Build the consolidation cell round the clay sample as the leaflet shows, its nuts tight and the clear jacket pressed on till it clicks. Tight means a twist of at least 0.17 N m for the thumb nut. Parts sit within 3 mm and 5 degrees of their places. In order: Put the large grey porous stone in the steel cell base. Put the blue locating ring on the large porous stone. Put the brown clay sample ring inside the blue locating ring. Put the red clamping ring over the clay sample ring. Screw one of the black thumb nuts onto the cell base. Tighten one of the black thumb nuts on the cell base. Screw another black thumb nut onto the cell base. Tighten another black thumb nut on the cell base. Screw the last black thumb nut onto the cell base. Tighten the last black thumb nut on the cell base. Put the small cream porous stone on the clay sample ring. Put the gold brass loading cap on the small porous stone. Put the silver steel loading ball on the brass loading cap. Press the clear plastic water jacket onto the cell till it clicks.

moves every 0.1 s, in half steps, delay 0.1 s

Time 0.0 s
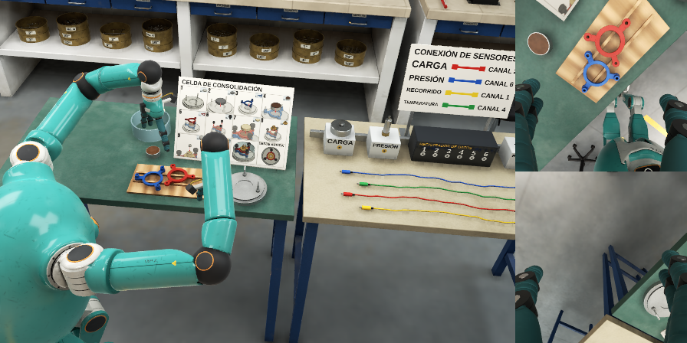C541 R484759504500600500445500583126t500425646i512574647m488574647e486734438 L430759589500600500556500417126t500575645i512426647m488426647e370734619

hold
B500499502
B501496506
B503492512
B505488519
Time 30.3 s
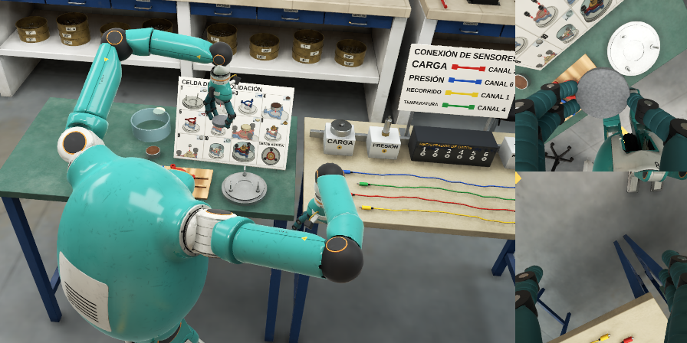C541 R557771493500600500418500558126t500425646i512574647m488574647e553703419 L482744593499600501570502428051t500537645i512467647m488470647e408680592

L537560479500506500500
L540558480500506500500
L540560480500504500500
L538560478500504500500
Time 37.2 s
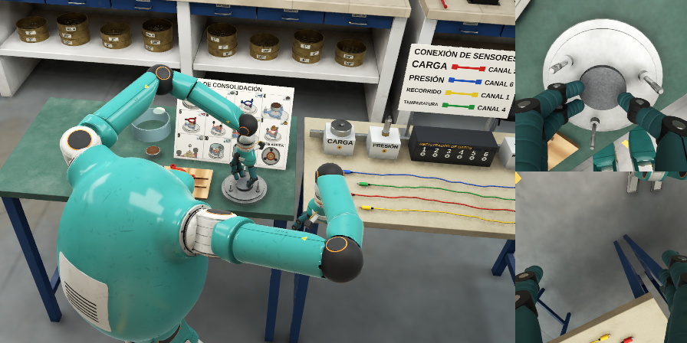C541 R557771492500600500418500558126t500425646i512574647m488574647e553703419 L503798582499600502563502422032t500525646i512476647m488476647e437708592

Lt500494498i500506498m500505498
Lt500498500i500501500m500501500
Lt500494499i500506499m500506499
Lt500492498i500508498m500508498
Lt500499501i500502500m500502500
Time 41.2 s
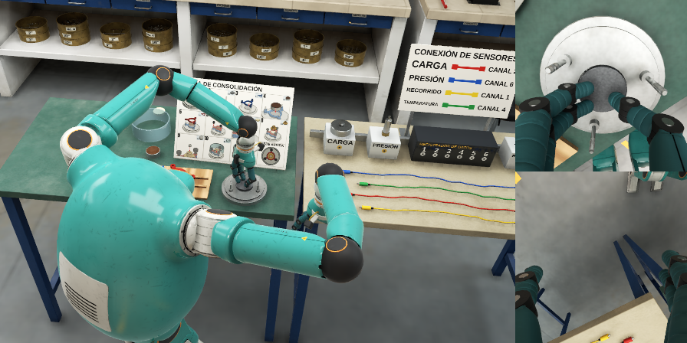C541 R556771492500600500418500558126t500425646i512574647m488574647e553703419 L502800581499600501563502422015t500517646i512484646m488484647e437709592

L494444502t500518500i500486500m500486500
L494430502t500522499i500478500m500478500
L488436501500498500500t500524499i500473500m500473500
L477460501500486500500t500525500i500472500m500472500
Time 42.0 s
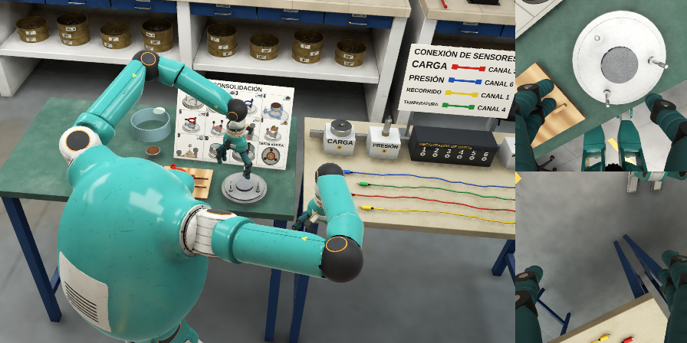C541 R556771492500600500418500558126t500425646i512574647m488574647e553703419 L493785582499600502577502437105t500561646i512439647m488439647e427698594

L456498506500466500500t500503500e467476506
L457498505500466500500t500501500
L457496505500466500500
L457496505500466500500
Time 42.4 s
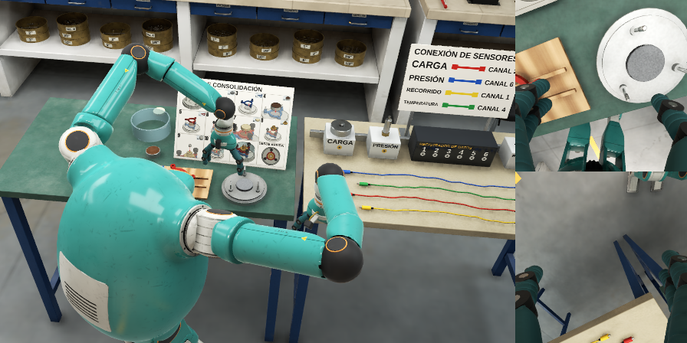C541 R557771492500600500419500558126t500425646i512574647m488574647e553703419 L484785584499600501591501459112t500565646i512436647m488436646e419693596

L456498503499466503500
L456498503499466503500
L457496505500466500500
L456498506500466500500
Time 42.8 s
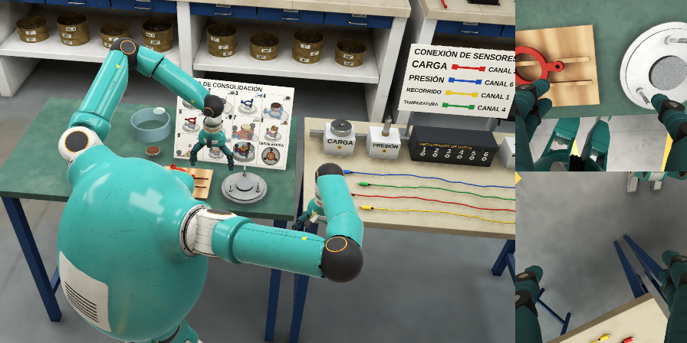C541 R557771492500600500418500558126t500425646i512574647m488574647e553703419 L474784585498600501599502484112t500565646i512436647m488436646e412690597

L455498505500466500500
L455498505498464501500
L456498506498464501500e463484496
L456500506500466500500
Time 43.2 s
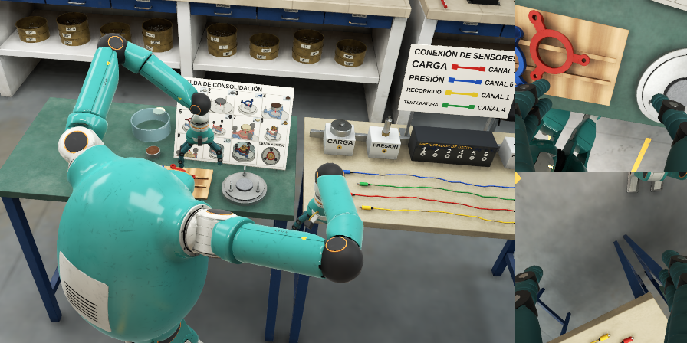C541 R556771492500600500418500558126t500425646i512574647m488574647e553703419 L464784586498600500599502511112t500565646i512436647m488436646e403687597

L456498503500466500500
L456502503498466501500
L456500506501466502500
L455498505501466502500
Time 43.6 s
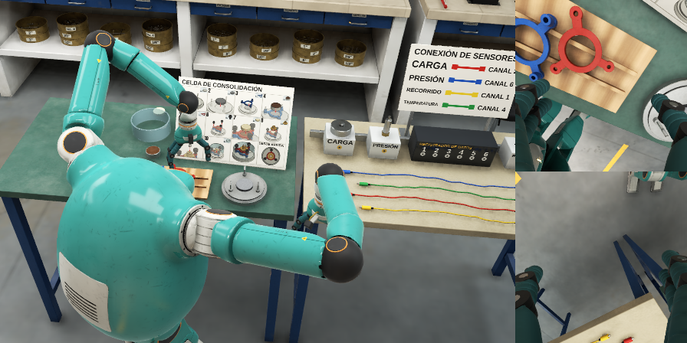C541 R557771492500600500419500558126t500425646i512574647m488574647e553703419 L455783587499600499593502536112t500565646i512436647m488436646e394685597

L455498505500466500500
L455498505500466500500
L455500505498466501500
L450512505498468501500e446520503
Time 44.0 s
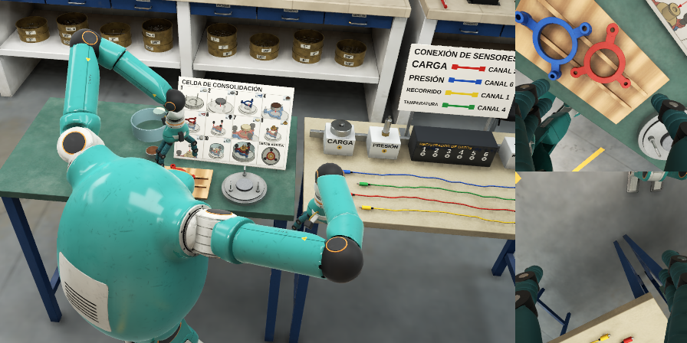C541 R556771492500600500418500558126t500425646i512574647m488574647e553703419 L445783588499600499581502559112t500565646i512436647m488436646e384684596

L444526507501472502500e438536509
L439532506501472502500e436540505
L440532505500472500500
L443532505500472500500e437536497
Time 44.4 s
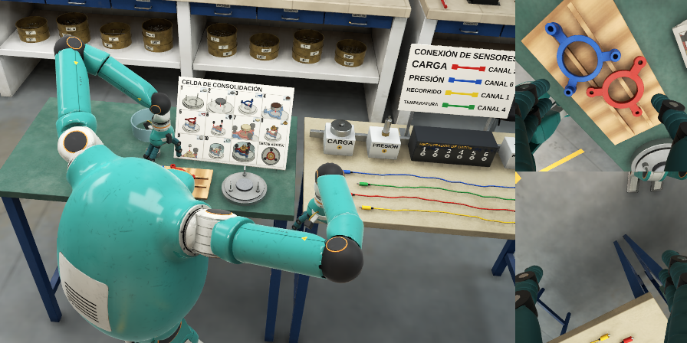C541 R556771493500600500418500558126t500425646i512574647m488574647e553703419 L432788589499600499565502576112t500565646i512436647m488436646e371690597

L447530505500474500500
L466518504500482500500
hold
hold
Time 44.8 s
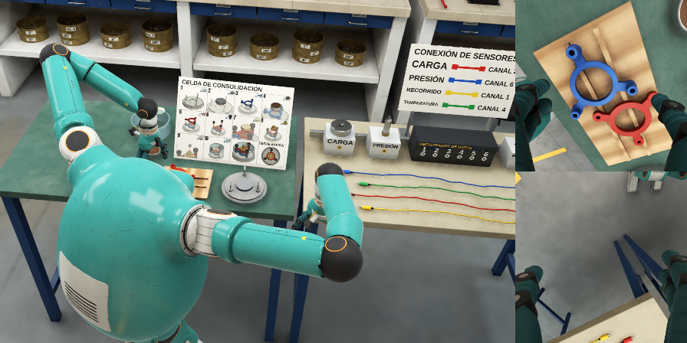C541 R556771493500600500418500558126t500425646i512574647m488574647e553703419 L423793590500600498552502585112t500565646i512436647m488436646e360696595

hold
L503514501
L506530501
L508536502
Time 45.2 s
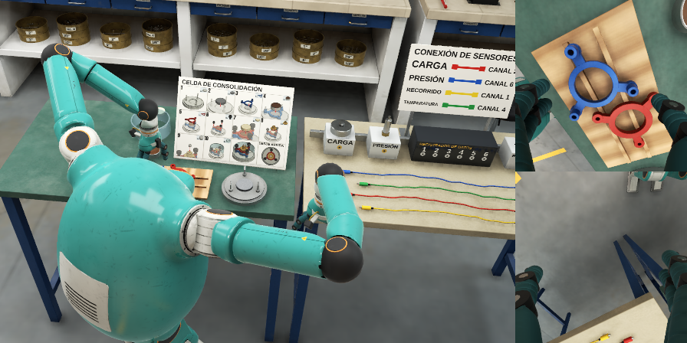C541 R556771492500600500418500558126t500425646i512574647m488574647e553703419 L424795590499600498552502585112t500565646i512436647m488436646e361696596

L508532502
L506518501
hold
hold
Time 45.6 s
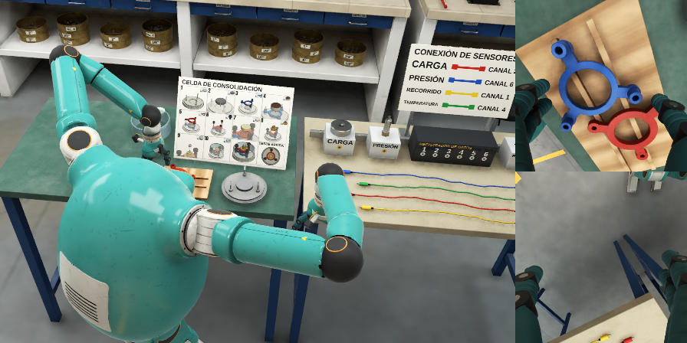C541 R557771492500600500418500558126t500425646i512574647m488574647e553703419 L425801591499600498552502585112t500565646i512436647m488436646e365699599

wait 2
L499504498
L499508498
L499510498
L500508500
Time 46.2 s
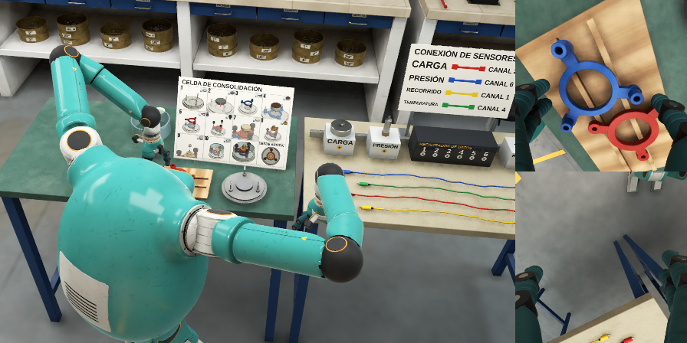C541 R557771492500600500418500558126t500425646i512574647m488574647e553703419 L425801590499600498552502585112t500565646i512436647m488436646e365699599

L500508500
L500510500
L500510500
L500508500
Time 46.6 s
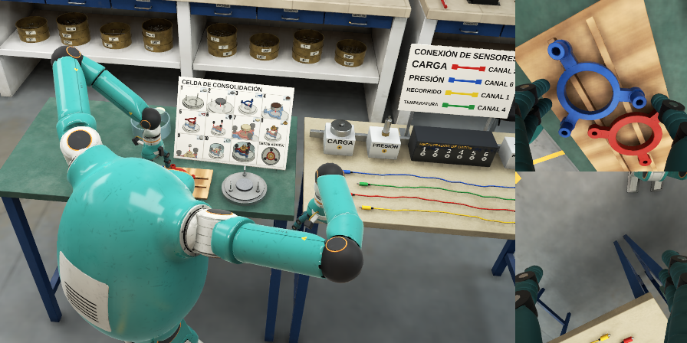C541 R557771492500600500418500558126t500425646i512574647m488574647e553703419 L425804590499600498552502585112t500565646i512436647m488436646e366700600

hold
hold
hold
L499502498
L496502498e493508500
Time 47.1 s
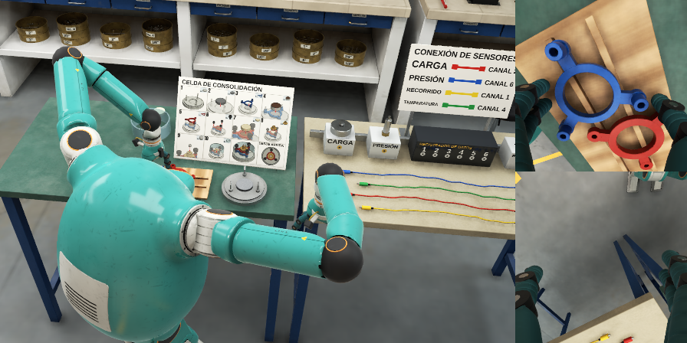C541 R557771492500600500418500558126t500425646i512574647m488574647e553703419 L425805590499600498552502585112t500565646i512436647m488436646e367700600

hold
L498500501
hold
hold
Lt500495500i500503500m500505500
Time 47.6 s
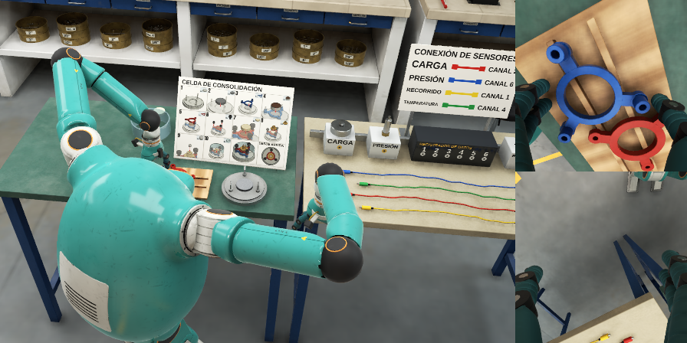C541 R557771492500600500418500558126t500425646i512574647m488574647e553703419 L424805590499600498552502585112t500565646i512436647m488436646e366701600

Lt500494500
Li500504500m500505500
Li500504499m500506500
Lt500498500m500506501
Li500504500m500506500
Lt500498500i500505500m500505500
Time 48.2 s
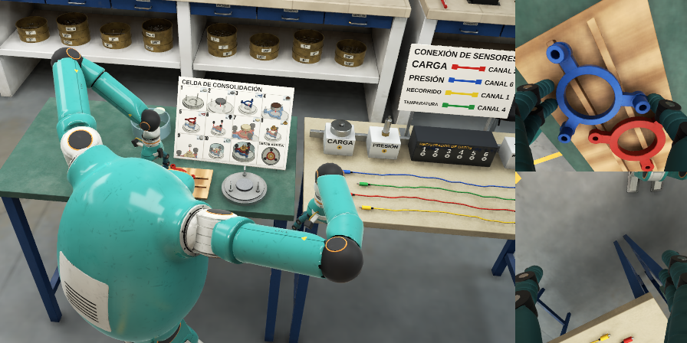C541 R557771492500600500418500558126t500425646i512574647m488574647e553703419 L424805590499600498552502585099t500559646i512442647m488444646e366701600

Li500506500m500504500
Lt500502500m500499500
Li500505500
Lt500495500i500502500m500503500
Lt500489501i500506501m500508501
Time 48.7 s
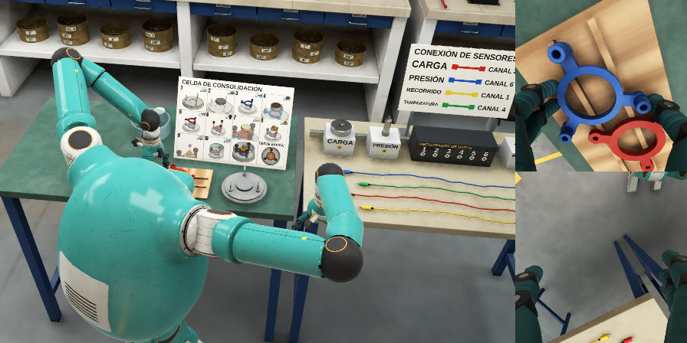C541 R556771492500600500418500558126t500425646i512574647m488574647e553703419 L424805590499600498552502585097t500560646i512447646m488446647e366701600

Lt500483501i500510501m500512501
Li500512501
L500494500t500484500i500513500m500513500
L500488500i500513500m500512500
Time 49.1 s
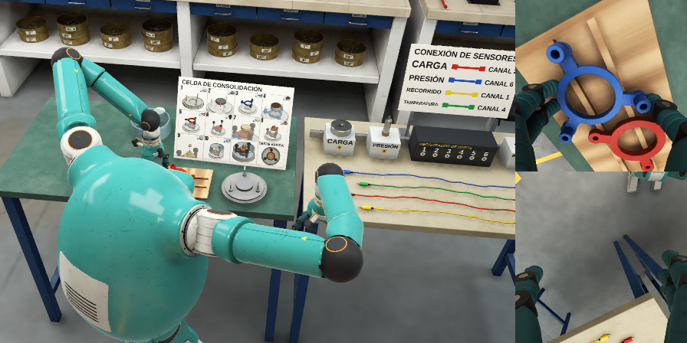C541 R557771492500600500418500558126t500425646i512574647m488574647e553703419 L424805590499600498552502585092t500557646i512448647m488448647e366701600

L500486500t500486500m500510500
L500486500t500490499i500509499m500509499
L500500500t500491499i500508499m500508499
Lt500492499i500508499m500509499
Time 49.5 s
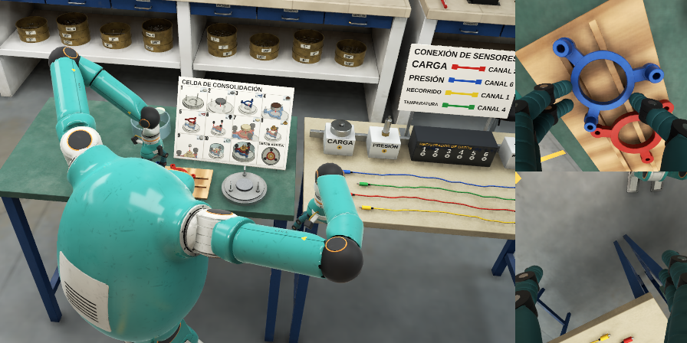C541 R556771492500600500418500558126t500425646i512574647m488574647e553703419 L424802590499600498552502585059t500539646i512462646m488463647e364700599

Lt500488498i500513499m500513498
Lt500488498i500513499
Lt500489498i500513499m500509499
Lm500506499
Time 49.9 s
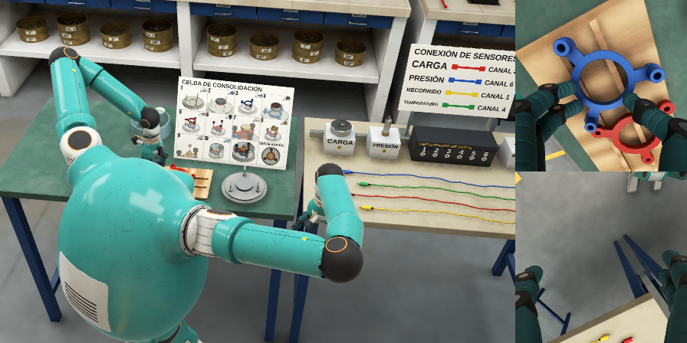C541 R556771492500600500418500558126t500425646i512574647m488574647e553703419 L424802590499600498552502585046t500533645i512466646m488473645e364700599

L498498504t500492499i500510499m500504500
L495486506t500497500i500505500m500499500
L492476506t500501501i500501500m500494501
L491472504t500503501i500499500m500492501
L491472504t500503500
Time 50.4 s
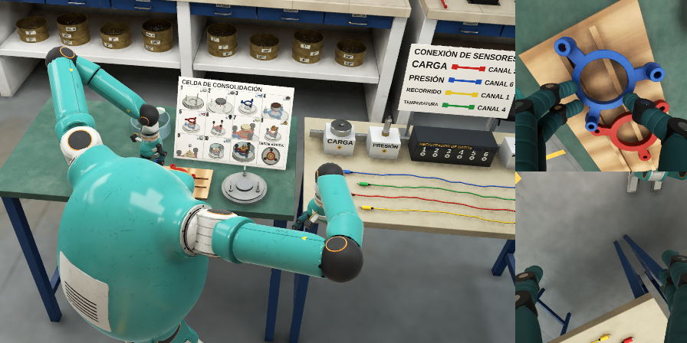C541 R557771493500600500419500558126t500425646i512574647m488574647e553703419 L423800591499600498552502585046t500533645i512467647m488472646e362700598

L492472506t500502500
L493480505
hold
hold
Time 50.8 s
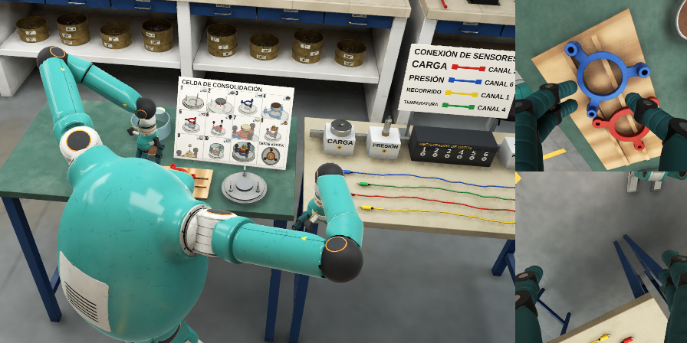C541 R557771492500600500418500558126t500425646i512574647m488574647e553703419 L421794592499600498552502585052t500536646i512466647m488466647e357698595

L500504500500488500500t500501500i500498500m500498500
L498506501500474500500t500510500i500490500m500490500
L498508501500470500500t500516500i500483500m500484500
L500508500500470500500
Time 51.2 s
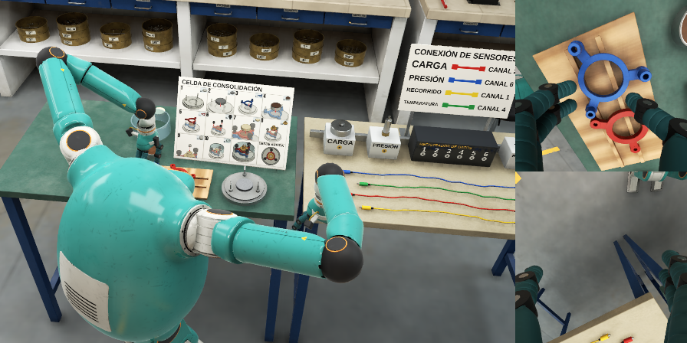C541 R557771492500600500418500558126t500425646i512574647m488574647e553703419 L421795592499600498544502590056t500537646i512464647m488464647e357699595

L499506498500470500500e506496501
L497506499500470500500
L497506499500470500500
L500504500500470500500t500501500
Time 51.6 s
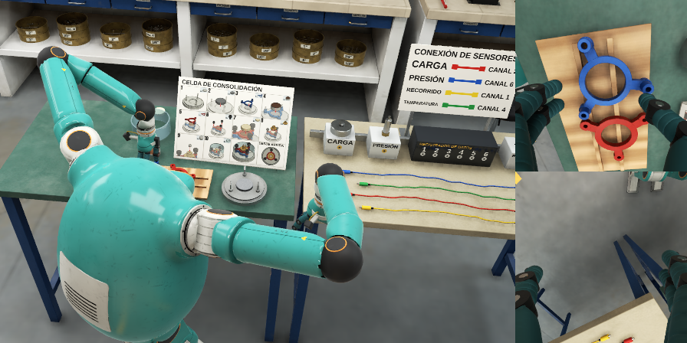C541 R557772492500600500418500558126t500425646i512574647m488574647e553703419 L421796592500600498523502597084t500551646i512450647m488450647e357699595

L500508500500470500500m500499500
L498508501500470500500
L498508501500470500500
L497506499500474500500
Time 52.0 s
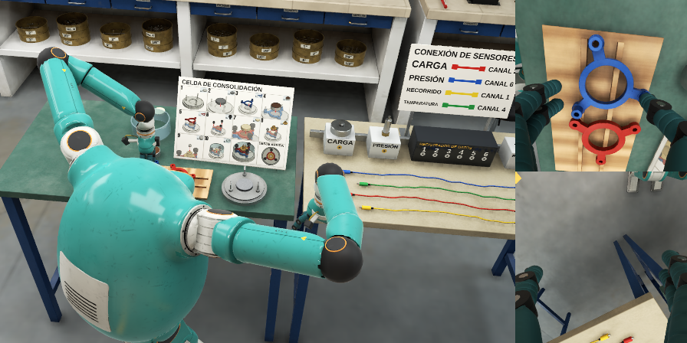C541 R557771492500600500418500558126t500425646i512574647m488574647e553703419 L421798592500600498500502600085t500552646i512449647m488450647e357699596

L499504498500484500500
L500502500
hold
hold
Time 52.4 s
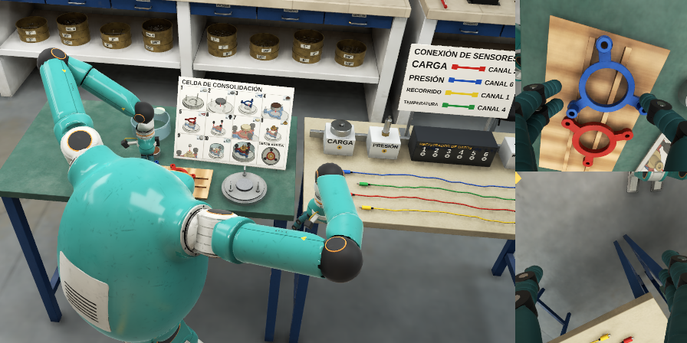C541 R557771492500600500419500558126t500425646i512574647m488574647e553703419 L420799592501600498487502599085t500552646i512449647m488449647e357700596

hold
L500504500
L500508500
L500510500
L500508500
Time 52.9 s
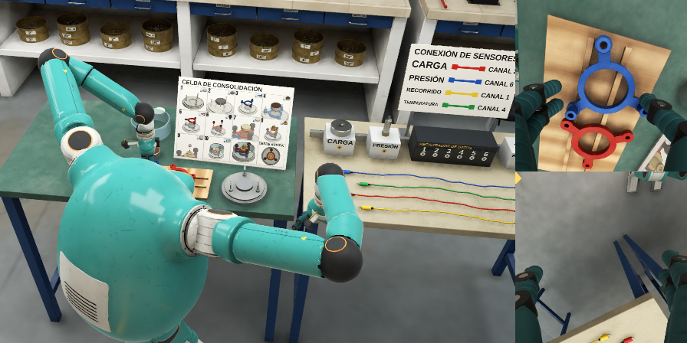C541 R557771492500600500418500558126t500425646i512574647m488574647e553703419 L420800592500600498487502599085t500552646i512449647m488449647e357700596

L500510500
L500510500
L498510501
L499510503
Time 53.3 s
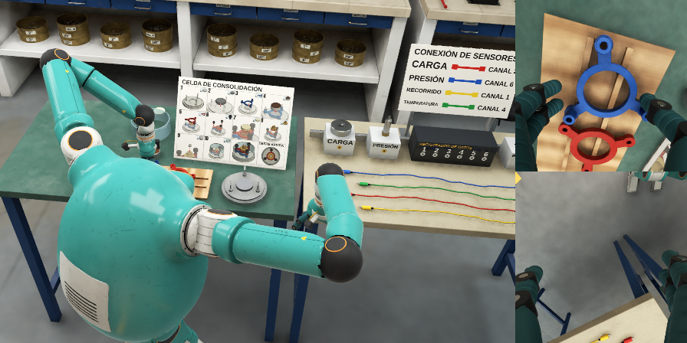C541 R557771492500600500418500558126t500425646i512574647m488574647e553703419 L420802592501600498487502599085t500552646i512449647m488449647e358701597

L501510502
L502510499
L502510499
L500510500e499512503
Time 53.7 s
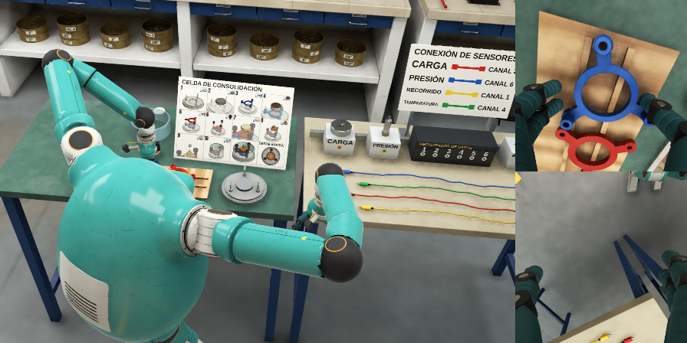C541 R557771492500600500418500558126t500425646i512574647m488574647e553703419 L420804592500600498487502599085t500552646i512449647m488449647e359702598

hold
hold
hold
hold
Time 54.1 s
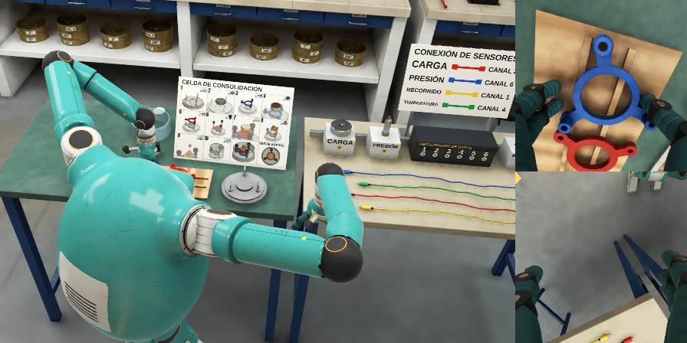C541 R556771492500600500418500558126t500425646i512574647m488574647e553703419 L420805592500600498487502599085t500552646i512449647m488449647e359703598

Lt500495500i500504500m500504500
Li500505500
Lm500504500
Lt500497500i500505500m500504500
Li500505500m500505500
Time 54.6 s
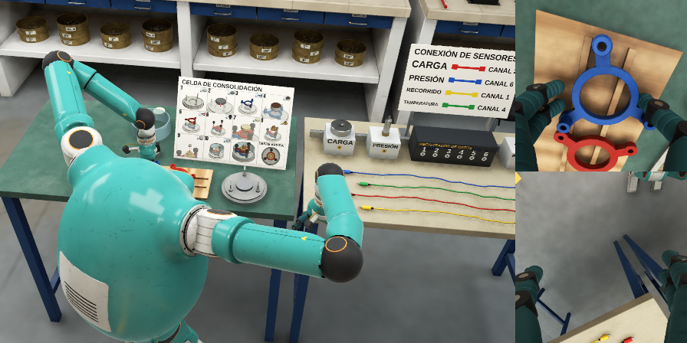C541 R556771492500600500418500558126t500425646i512574647m488574647e553703419 L420805592500600498487502599078t500548646i512453647m488453647e359703598

Li500505500
Lt500498500i500505500m500505500
Lt500497500i500505500m500505500
Lt500496500i500505500m500505500
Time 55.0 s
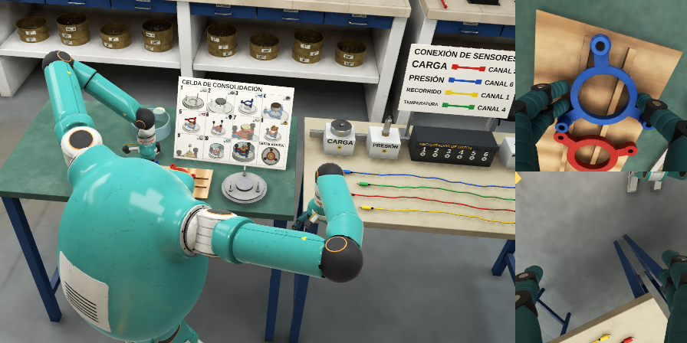C541 R557771492500600500418500558126t500425646i512574647m488574647e553703419 L420805592500600498487502599072t500547646i512458647m488457647e359703598

Lt500501500i500505500m500505500
Lt500498500i500501500m500501500
Lt500493499i500504499m500504499
Lt500488499i500507499m500506499
Lt500488499i500508499m500508499
